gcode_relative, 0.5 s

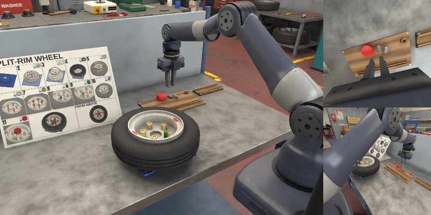R 691 12 91, 0 0 -100, -1 -100 0, 16. Base. Camera -202 661 573, 73 -49 -48, -55 -83 2

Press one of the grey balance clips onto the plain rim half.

G91 G1 X11.5 Y-9.6 Z-31.9 A0.1 B0.3 C0.5 S16.4
